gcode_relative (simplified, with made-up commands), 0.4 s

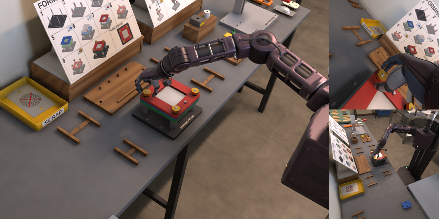R 656 -35 114, -1 -1 -100, 98 18 -1, 39, tips 13 13 104, 20 65 105, 5 65 105, -8 34 55, -18 33 49. Base. Camera 83 892 1080, 34 -64 -69, -82 -56 11

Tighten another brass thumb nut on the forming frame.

G91 G1 X0.5 Y-0.5 Z0.8 A0.0 B0.5 C36.7 S38.8
